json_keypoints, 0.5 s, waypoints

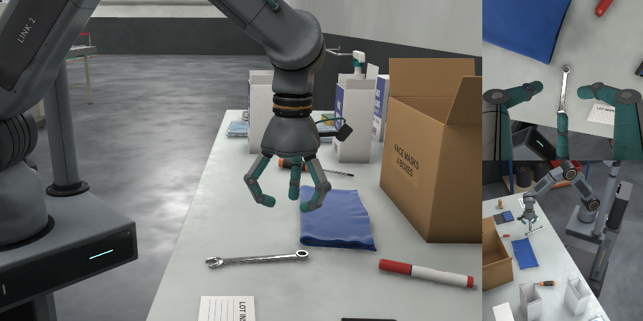R 423 340 99, 0 0 -100, 50 -86 0, 55, tips 0 -42 144, 28 16 135, -27 15 133. Camera 850 -160 380, -70 65 -30, 68 74 0
{"arm": {"points": [422.7, 339.2, 218.5, 403.8, 372.0, 98.7, 441.4, 307.6, 98.4], "thumb": [0.0, -42.5, 144.0], "index": [28.4, 16.3, 135.1], "middle": [-26.6, 15.4, 133.5]}}

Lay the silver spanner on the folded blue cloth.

{"arm": {"points": [403.1, 295.4, 193.6, 377.8, 315.3, 73.6, 428.2, 275.4, 73.6], "thumb": [0.0, -34.2, 136.5], "index": [24.7, 14.4, 133.0], "middle": [-25.1, 14.0, 132.9]}}
